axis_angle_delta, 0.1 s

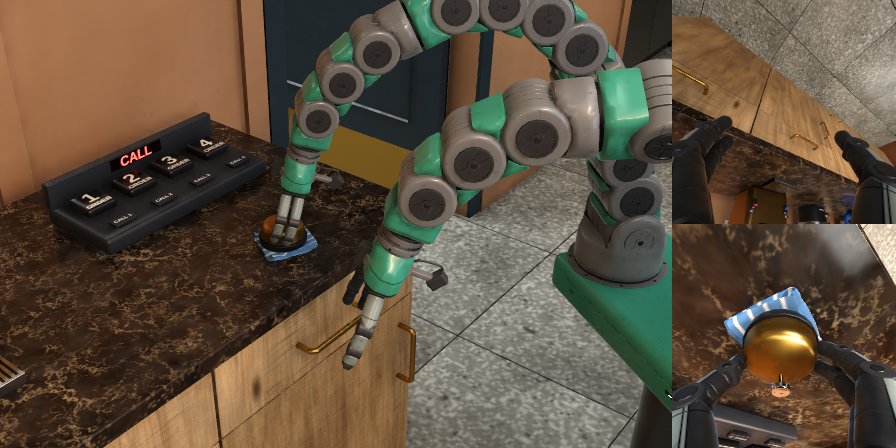R 664 -392 44, 28 -8 -96, 27 96 0, 72, tips 0 -48 145, 12 42 147, -12 38 146. L 679 61 151, 35 -15 -93, 39 92 0, 112, tips 0 65 146, 12 -64 147, -12 -64 147. Camera 991 962 907, -26 -81 -53, -95 31 -1

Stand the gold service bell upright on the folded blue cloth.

right position: 0.1 -0.3 -0.3; gripper: 5.7; thumb: 0.0 1.8 -0.2; index: 0.0 -1.5 -0.2; middle: 0.0 -1.4 -0.2
left position: 0.0 0.0 0.0; index: 0.0 0.0 0.0; middle: 0.0 0.0 0.0
